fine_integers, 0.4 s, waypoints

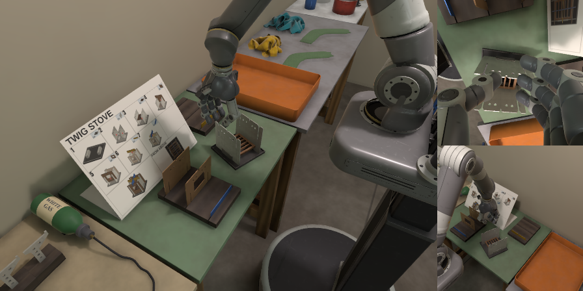R 521 79 201, 5 -3 -100, 97 -25 5, 22, tips 0 -24 176, 30 22 178, 0 21 178, -30 21 178. Base. Camera 118 760 810, 38 -63 -68, -86 -51 -1
52054,7899,20086,24489,18877,305,2178,0,-2442,17560,3034,2209,17788,0,2067,17813,-3034,2108,17808,0,0,0

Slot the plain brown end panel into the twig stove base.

56739,22139,17976,22121,21034,1213,2171,0,-2342,17560,3034,2023,17719,0,2167,17813,-3034,2208,17808,2,-1,0
